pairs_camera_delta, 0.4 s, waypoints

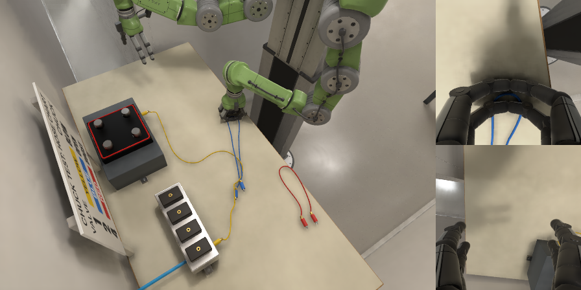R -321 -385 1043, -1 51 86, 65 66 -38, 126, tips 18 -74 147, 18 74 147, -18 74 147, -18 -74 147. L 60 -119 1112, -1 51 86, 97 -18 13, 0, tips 18 8 130, 18 -4 131, -18 -5 131, -18 6 131. Base. Camera 895, 1 -51 -86

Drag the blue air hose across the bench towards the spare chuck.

R: rotation rx=+0.0 ry=-0.1 rz=+0.0 | L: position x=-3 y=-9 z=+6 rotation rx=+1.1 ry=+0.3 rz=+0.5 thumb thumb_x=+0 thumb_y=-3 thumb_z=-2 index index_x=+0 index_y=+5 index_z=-3 middle middle_x=+0 middle_y=+7 middle_z=-4 ring ring_x=+0 ring_y=-7 ring_z=-3 | base forward=+0 left=+0 turn_left=+0.0
